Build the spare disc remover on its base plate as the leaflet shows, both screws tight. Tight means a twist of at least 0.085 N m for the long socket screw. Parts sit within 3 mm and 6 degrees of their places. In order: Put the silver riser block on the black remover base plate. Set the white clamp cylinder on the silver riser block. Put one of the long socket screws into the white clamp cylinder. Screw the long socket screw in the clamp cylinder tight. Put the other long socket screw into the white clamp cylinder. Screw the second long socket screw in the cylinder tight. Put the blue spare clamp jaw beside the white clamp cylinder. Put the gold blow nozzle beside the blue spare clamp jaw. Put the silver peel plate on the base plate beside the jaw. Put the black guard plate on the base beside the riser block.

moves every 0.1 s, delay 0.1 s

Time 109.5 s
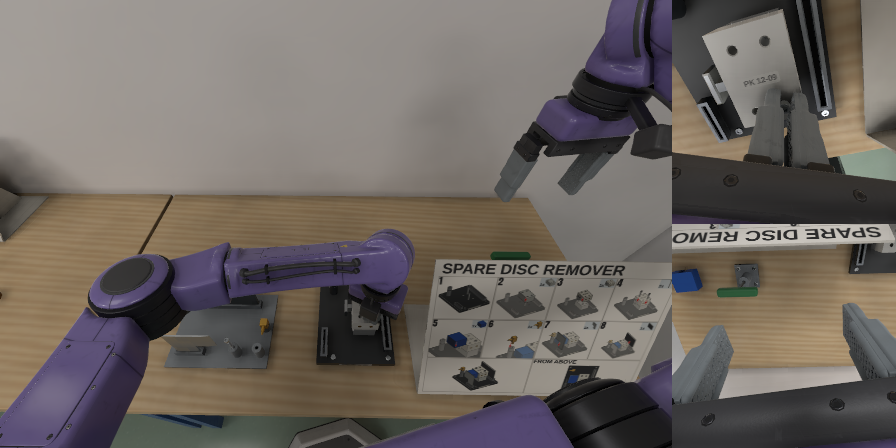C549 R575577328498600501401499484094e627563278 L521647310500600498590499456009e438589292

hold
L499500500500499500509
hold
hold
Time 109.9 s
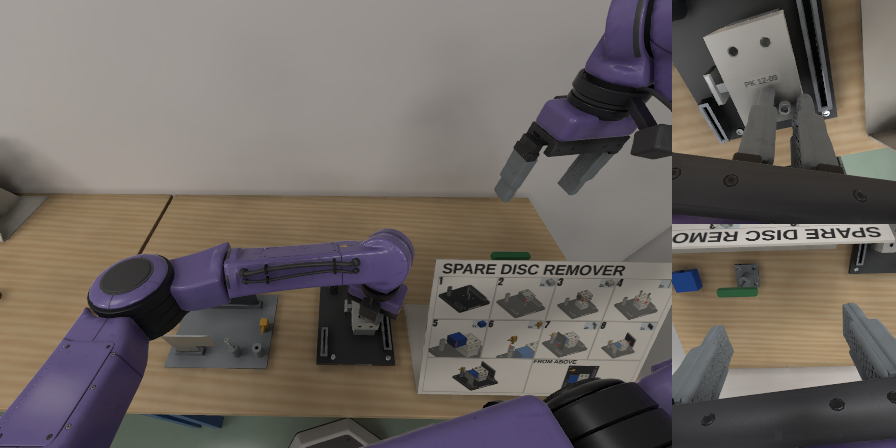C549 R575577328498600501401499484094e627563278 L520647310500600498590499456018e438589292

L500500499500495500500
L501499499500489500500
L501499499500475500500e500492501
L501499499500459500500
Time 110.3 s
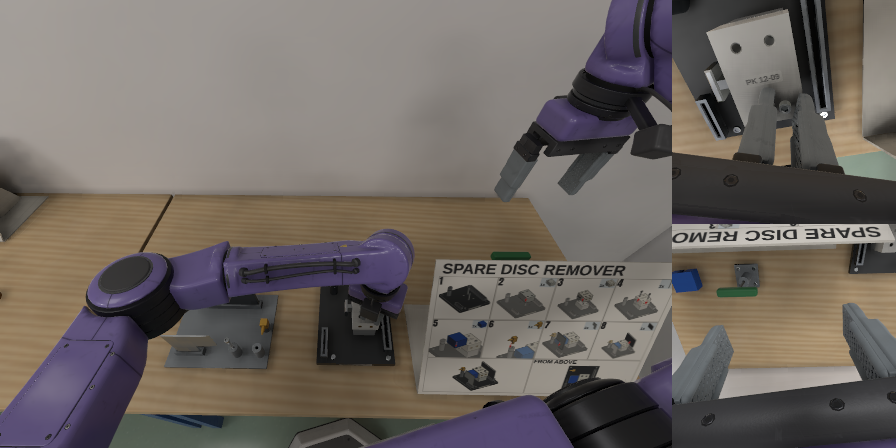C549 R575577328498600501401499484094e627563278 L521647310500600498594499466018e438588292

L500499500500445500500e502483502
L499499500500438500500
L499499500500437500500e500482501
L499500499500437500500
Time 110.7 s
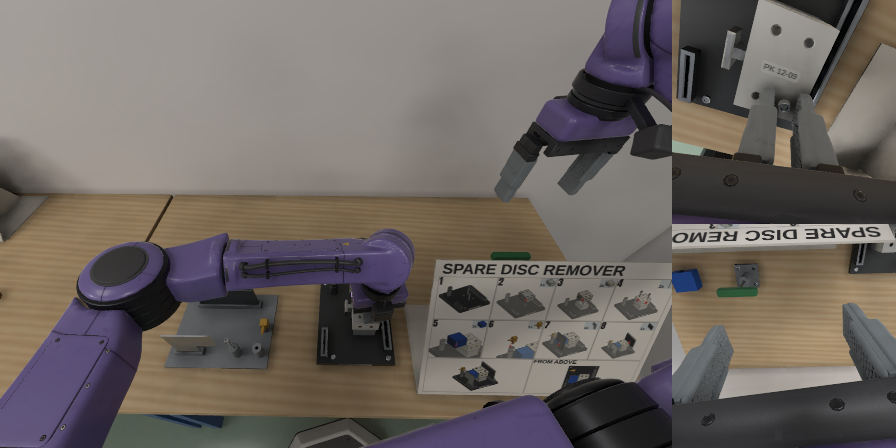C549 R575577328498600501401499484094e627563278 L520647310501600499595499532018e438582293

L500500499500437500500e503481500
L500500499500436500500
L500500500500436500500e504478499
L501500500500436500500
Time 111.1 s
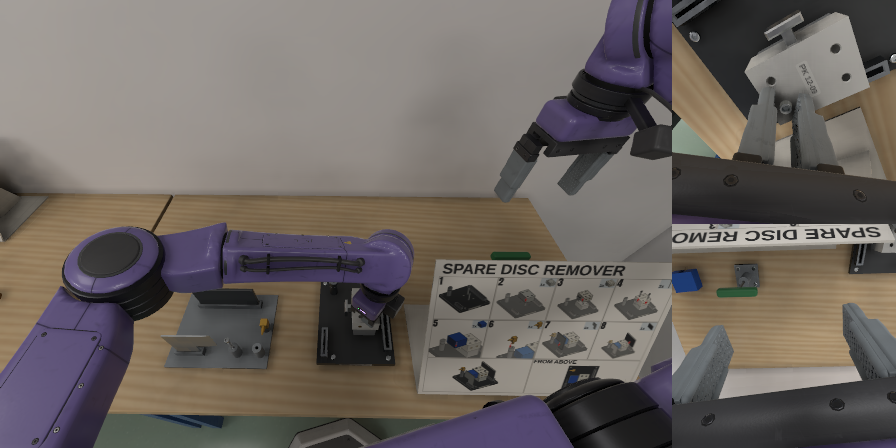C549 R575577328498600501401499484094e627563278 L520647310502600500556499583018e439576293

L500500500500437500500e505480498
L500500500500437500500
L500500500500437500500e506480497
L500500499500436500500
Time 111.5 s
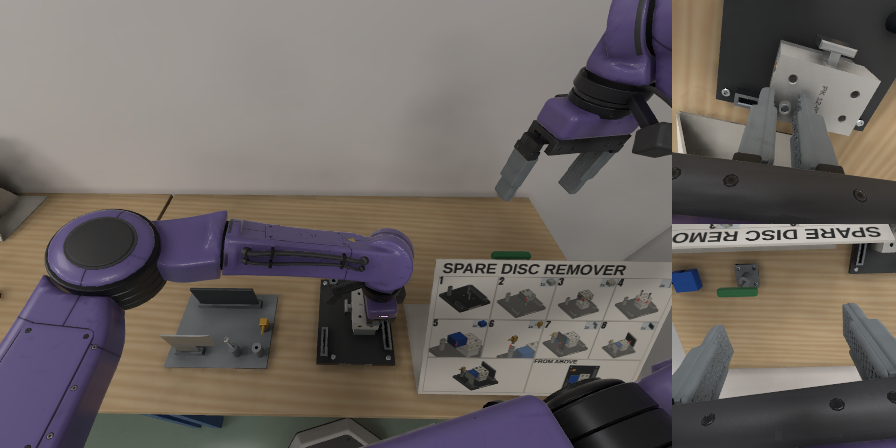C549 R575576328498600501401499484094e627562278 L520646310501600501475499597018e442566292

L500499500500436500500e508480496
L500499500500437500500
L500499500500437499500
L499500500500437500500e511476492
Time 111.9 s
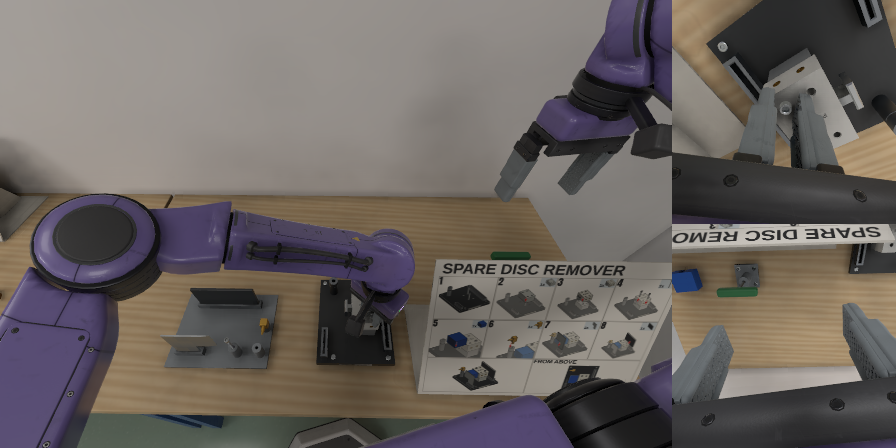C549 R575577328498600501401499484094e627563278 L520647310500600502416499554018e446559290

L499500500500436500500
L500500500500437500500e514479491
L500499501500450500500
L500499501500470500500
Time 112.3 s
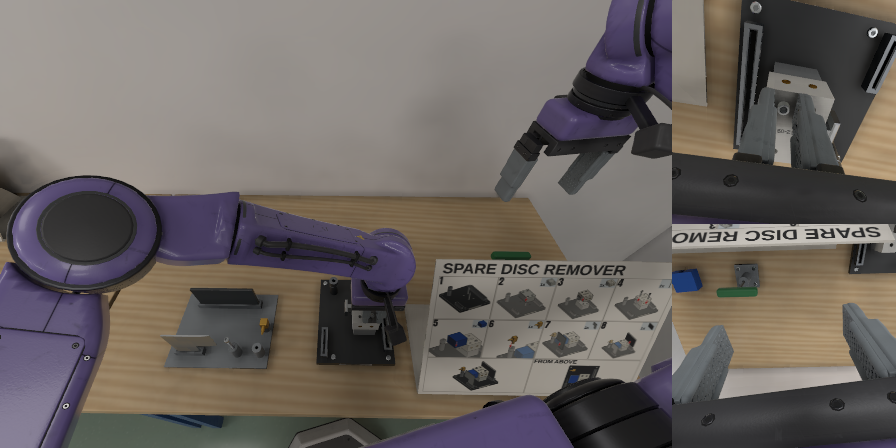C549 R575576328498600501401499484094e627563278 L520647310499600502401499485018e450551287

hold
L500500500500497500496
hold
L500500499500500500496
